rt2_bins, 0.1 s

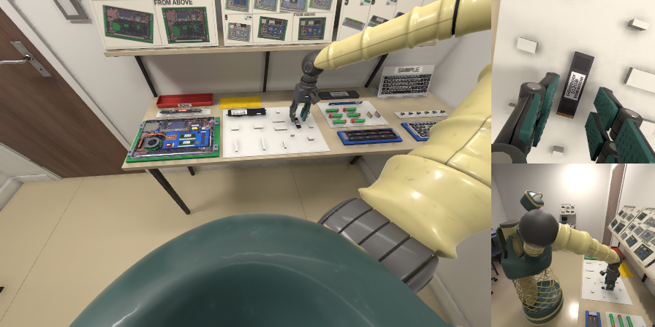R 581 -552 42, 0 -1 -100, 38 92 0, 41. Base. Head -27 54. Camera 116 -34 541, 53 -27 -81, -45 -89 0

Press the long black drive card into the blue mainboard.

0 128 128 125 128 128 128 161 128 128 128 128 128
